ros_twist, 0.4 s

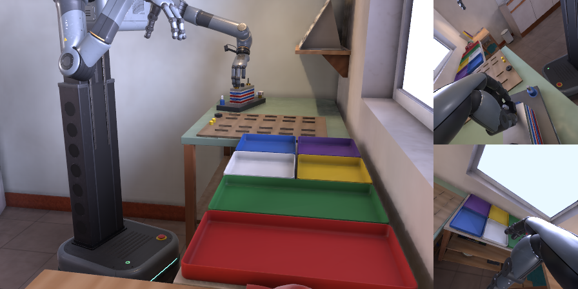R 454 -246 1161, 0 0 -100, 100 0 0, 96, tips 17 -13 122, 29 106 123, 6 107 125, -18 107 121. L 337 493 921, 0 1 -100, -29 96 0, 24, tips 21 -27 123, 26 -70 125, 6 -65 124, -13 -42 57. Base. Camera 1195 -1297 1198, -46 85 -28, 88 48 0

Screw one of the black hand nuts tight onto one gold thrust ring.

right_twist: {linear: {x: 0.000, y: 0.000, z: 0.000}, angular: {x: 0.00, y: 0.00, z: 0.00}}
right_gripper: {position: 0.096}
right_thumb: {thumb_x: 0.000, thumb_y: 0.000, thumb_z: 0.000}
right_index: {index_x: 0.000, index_y: 0.000, index_z: 0.000}
right_middle: {middle_x: 0.000, middle_y: 0.000, middle_z: 0.000}
right_ring: {ring_x: 0.000, ring_y: 0.000, ring_z: 0.000}
left_twist: {linear: {x: 0.000, y: 0.000, z: 0.003}, angular: {x: 0.00, y: 0.00, z: 0.00}}
left_gripper: {position: 0.029}
left_thumb: {thumb_x: 0.010, thumb_y: 0.033, thumb_z: 0.008}
left_index: {index_x: 0.003, index_y: -0.029, index_z: 0.005}
left_middle: {middle_x: 0.000, middle_y: -0.019, middle_z: 0.006}
left_ring: {ring_x: 0.000, ring_y: 0.003, ring_z: 0.003}
cmd_vel: {linear: {x: 0.000, y: 0.000}, angular: {z: 0.000}}
